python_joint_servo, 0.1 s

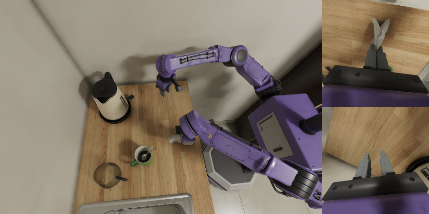R joints 130 23 44 51 -7 -116 98, 620 -280 1033, 0 0 -100, 71 71 0, 26. L joints 134 -9 42 46 18 -105 66, 564 -40 1048, 0 -17 -99, 4 99 -17, 6. Torso joints 618. Camera 686 167 1724, -4 -46 -89, -100 9 0
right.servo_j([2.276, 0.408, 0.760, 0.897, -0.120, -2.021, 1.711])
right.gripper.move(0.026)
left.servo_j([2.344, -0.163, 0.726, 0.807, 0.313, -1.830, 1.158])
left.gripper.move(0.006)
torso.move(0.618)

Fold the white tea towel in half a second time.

right.servo_j([2.277, 0.408, 0.760, 0.899, -0.120, -2.020, 1.711])
left.servo_j([2.354, -0.129, 0.723, 0.863, 0.297, -1.779, 1.125])
left.gripper.move(0.003)
